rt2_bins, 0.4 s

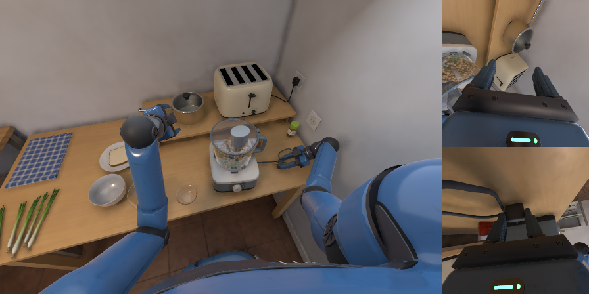R 491 -449 34, 22 67 -70, -95 31 0, 39. L 585 40 370, 78 -24 -58, 63 23 74, 78. Base. Camera 103 -19 795, 59 -15 -79, -25 -97 0

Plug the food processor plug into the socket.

0 129 127 162 127 130 103 176 128 128 128 128 128 128 44 128 128 128
